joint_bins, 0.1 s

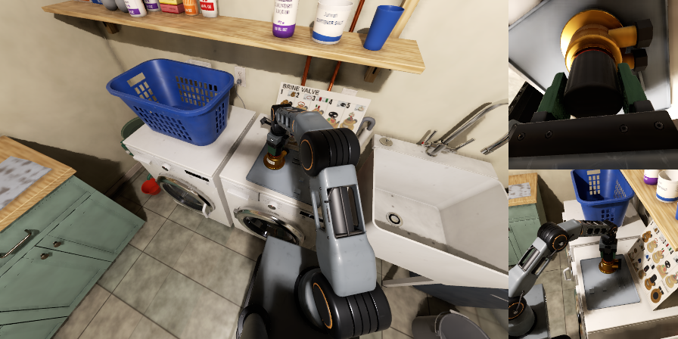R joints -28 49 70 0 62 -40, 565 267 108, 0 0 -100, 92 -38 0, 57. Torso joints 530. Base. Camera 9 190 698, 55 19 -81, 32 -95 0

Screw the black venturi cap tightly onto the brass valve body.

128 128 128 127 128 167 128 128 128 128 128
